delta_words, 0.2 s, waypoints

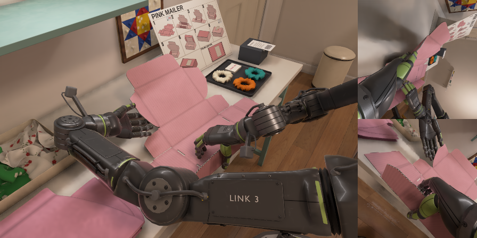R 99 583 515, -9 100 4, -89 -10 45, 62, tips 15 5 126, 21 82 125, 4 81 124, -13 80 122, -27 81 109. L -75 432 569, 92 -21 33, 4 -79 -61, 31, tips 55 -104 74, 28 -146 93, 4 -154 101, -18 -142 100, -40 -121 88. Base. Camera 596, 0 64 77, 100 0 0

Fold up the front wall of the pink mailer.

R right 3 down 9 tipnear 1 tipright 2 close 1t500501499i500497500m500501501r500498500l500499500 L right 11 up 1 near 10 tipaway 4 cw 7 tipleft 5 close 3t499500501i499505505m500502503r500497497l499498497 B500500500
